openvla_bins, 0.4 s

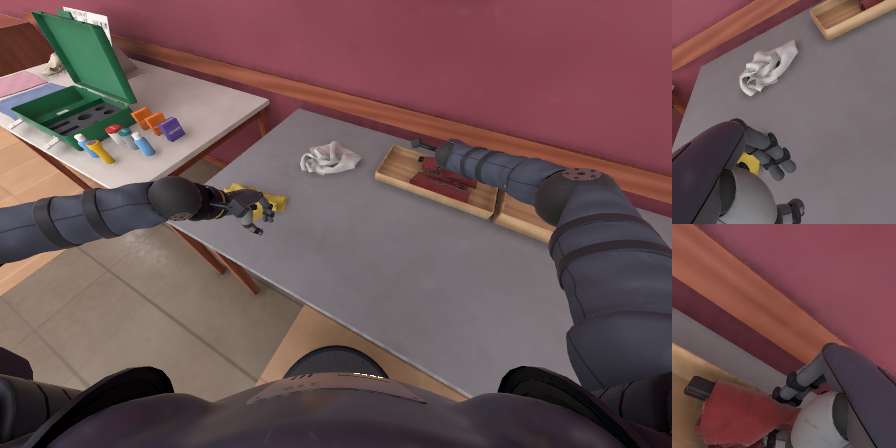R 396 -229 817, 22 28 93, 53 -84 12, 16, tips 14 22 125, 24 52 126, 6 52 127, -10 43 56, -22 42 51. L -186 0 574, 17 62 77, -31 77 -56, 25, tips 15 -27 124, 23 -67 125, 6 -67 125, -10 -40 66, -21 -39 60. Base. Head 0 54. Camera 584, 0 -58 -81

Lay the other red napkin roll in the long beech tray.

123 139 129 112 119 135 3 128 128 128 128 128 128 128 128 128 128 128 128 128 128 128 128 128 128 128 128 128 69 128 128 128 128 128 128 128 128 128 128 128 128 128 128 128 128 128 128 128 128
